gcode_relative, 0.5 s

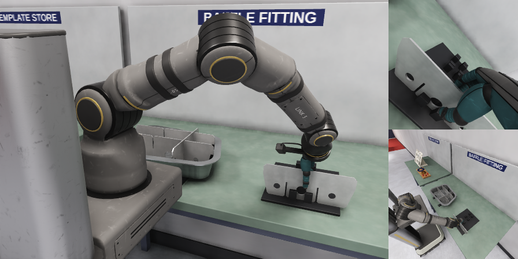R 388 -358 64, 0 0 -100, 100 4 0, 23, tips 13 21 104, 20 58 105, 5 57 105. Base. Camera -422 -402 483, 86 39 -34, 41 -91 0

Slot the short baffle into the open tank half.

G91 G1 X0.0 Y0.0 Z0.0 A0.0 B0.0 C0.0 S9.6
M100 (thumb) 0.1 4.3 0.0
M100 (index) 0.0 -6.7 0.0
M100 (middle) 0.0 -7.9 0.1
